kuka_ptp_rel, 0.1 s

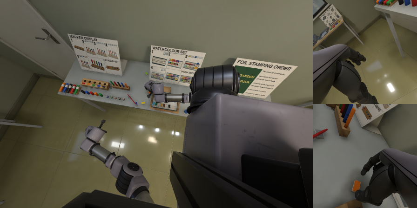R joints -27 19 101 -17 -50 62, 308 -435 44, 0 -1 -100, 75 -66 1, 22, tips 15 21 124, 23 72 125, 5 44 74, -11 40 66, -27 38 59. L joints 34 -17 40 154 40 -160, 622 -23 60, 0 0 -100, -100 0 0, 96, tips 15 12 123, 26 -105 124, 5 -106 125, -16 -106 122, -40 -102 103. Torso joints 653. Base. Camera 170 -51 888, 6 -31 -95, -98 -19 0

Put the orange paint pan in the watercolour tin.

R: PTP_REL {A1 0.52, A2 -0.51, A3 -1.70, A4 -0.21, A5 1.24, A6 -0.07}
R: GRIP(21.4)
